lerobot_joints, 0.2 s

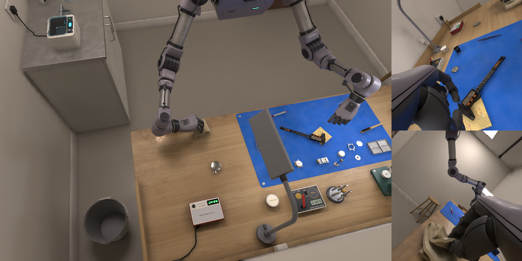R joints 24 30 63 99 -105 -99, 466 -299 39, 3 58 -81, -10 81 58, 0, tips 13 36 125, 21 49 125, 5 51 126, -11 47 122, -28 48 109. L joints 38 20 75 49 -92 -53, 613 336 114, 1 -1 -100, -58 81 -2, 4, tips 15 -33 108, 22 -60 109, 5 -44 74, -11 -40 66, -27 -38 59. Torso joints 520. Base. Camera 1087 -490 1178, -46 13 -88, 23 97 2
{"right_j1.pos": 24.4, "right_j2.pos": 29.8, "right_j3.pos": 63.2, "right_j4.pos": 98.8, "right_j5.pos": -104.8, "right_j6.pos": -99.1, "right_grip.pos": 0, "right_thumb_x.pos": 13.5, "right_thumb_y.pos": 35.8, "right_thumb_z.pos": 124.9, "right_index_x.pos": 20.6, "right_index_y.pos": 49.4, "right_index_z.pos": 125.2, "right_middle_x.pos": 5.0, "right_middle_y.pos": 50.6, "right_middle_z.pos": 126.0, "right_ring_x.pos": -10.8, "right_ring_y.pos": 47.4, "right_ring_z.pos": 122.0, "right_little_x.pos": -28.4, "right_little_y.pos": 48.5, "right_little_z.pos": 109.5, "left_j1.pos": 37.7, "left_j2.pos": 20.0, "left_j3.pos": 74.8, "left_j4.pos": 49.3, "left_j5.pos": -91.7, "left_j6.pos": -52.6, "left_grip.pos": 4, "left_thumb_x.pos": 15.3, "left_thumb_y.pos": -33.1, "left_thumb_z.pos": 108.4, "left_index_x.pos": 22.0, "left_index_y.pos": -59.7, "left_index_z.pos": 109.3, "left_middle_x.pos": 5.0, "left_middle_y.pos": -43.6, "left_middle_z.pos": 73.8, "left_ring_x.pos": -11.3, "left_ring_y.pos": -39.9, "left_ring_z.pos": 66.1, "left_little_x.pos": -27.1, "left_little_y.pos": -37.9, "left_little_z.pos": 58.9, "t1.pos": 520.1, "forward.pos": 0.0, "left.pos": 0.0, "turn_left.pos": 0.0}

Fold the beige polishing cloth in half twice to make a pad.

{"right_j1.pos": 25.0, "right_j2.pos": 29.2, "right_j3.pos": 61.3, "right_j4.pos": 97.7, "right_j5.pos": -105.0, "right_j6.pos": -100.5, "right_grip.pos": 0, "right_thumb_x.pos": 17.9, "right_thumb_y.pos": 61.0, "right_thumb_z.pos": 115.1, "right_index_x.pos": 19.6, "right_index_y.pos": 36.2, "right_index_z.pos": 120.2, "right_middle_x.pos": 5.0, "right_middle_y.pos": 43.4, "right_middle_z.pos": 122.5, "right_ring_x.pos": -11.3, "right_ring_y.pos": 47.9, "right_ring_z.pos": 121.8, "right_little_x.pos": -28.6, "right_little_y.pos": 48.4, "right_little_z.pos": 109.5, "left_j1.pos": 37.7, "left_j2.pos": 20.0, "left_j3.pos": 74.7, "left_j4.pos": 49.3, "left_j5.pos": -91.7, "left_j6.pos": -52.6, "left_grip.pos": 4, "left_thumb_x.pos": 15.4, "left_thumb_y.pos": -32.9, "left_thumb_z.pos": 108.4, "left_index_x.pos": 22.4, "left_index_y.pos": -59.7, "left_index_z.pos": 109.3, "left_middle_x.pos": 5.0, "left_middle_y.pos": -43.1, "left_middle_z.pos": 73.4, "left_ring_x.pos": -11.5, "left_ring_y.pos": -40.2, "left_ring_z.pos": 65.6, "left_little_x.pos": -27.5, "left_little_y.pos": -38.0, "left_little_z.pos": 58.4, "t1.pos": 520.1, "forward.pos": 0.0, "left.pos": 0.0, "turn_left.pos": 0.0}
